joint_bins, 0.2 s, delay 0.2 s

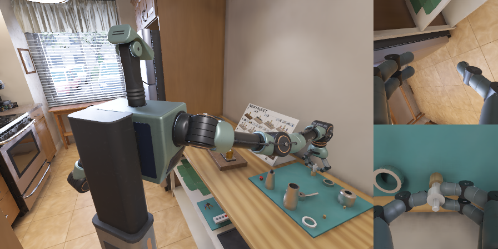R joints 55 44 31 23 -86 -84, 546 -682 909, 9 -9 -99, 68 74 0, 14, tips 0 -18 129, 12 13 130, -12 13 131. L joints -22 18 120 0 -54 21, 458 326 800, 69 13 -72, -71 -8 -70, 60, tips 0 39 145, 12 -38 147, -12 -38 146. Torso joints 708. Base. Camera -434 -426 1498, 84 40 -37, 42 -91 -5

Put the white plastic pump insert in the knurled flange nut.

129 129 130 128 125 128 0 128 128 128 128 128 128 128 128 128 128 128 128 128 128 128 122 128 128 128 128 128 128 128 128 128 128 128 128 128
